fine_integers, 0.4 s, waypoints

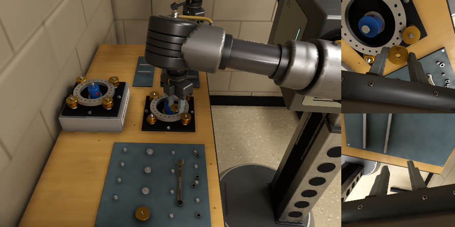R 410 -383 160, 0 0 -100, 50 -87 0, 36. L 448 35 93, 0 0 -100, -75 66 0, 39. Base. Camera 399 752 727, 7 -73 -68, -100 -10 0
40998,-38330,15958,-30316,-8069,-12,3555,44786,3493,9263,-12889,28605,43,3889,0,0,0

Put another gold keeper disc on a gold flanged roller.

40995,-38300,15981,-30313,-8069,-17,3555,42207,-7902,9271,-12901,28602,-9,55,1,0,0
